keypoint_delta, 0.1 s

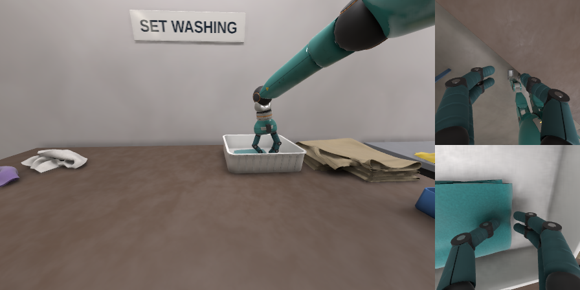R 213 243 572, 19 98 0, 98 -19 5, 22, tips 0 -22 145, 12 18 146, -12 18 146. L -528 44 5, 10 99 9, 73 -14 67, 44, tips 0 31 146, 12 -30 147, -12 -31 147. Base. Head -42 20. Camera 281, 0 34 94, 100 0 0

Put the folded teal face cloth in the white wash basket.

R500501500496500500505499500t500501500i500502500m500503500 L500500500504499503497500497t500499500i500501500m500500500 B500500500 E501500
